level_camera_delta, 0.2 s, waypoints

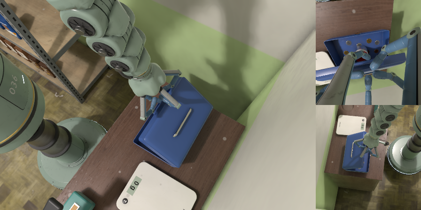R -13 667 294, 23 97 3, 97 -23 -6, 8, tips 0 0 191, 15 -5 133, 9 13 133, -9 13 133, -15 -5 133. Camera 828, -3 92 39, 100 4 0

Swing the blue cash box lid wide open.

R558448465499506500502t500503498i500500500m500500500r500500500l500500499
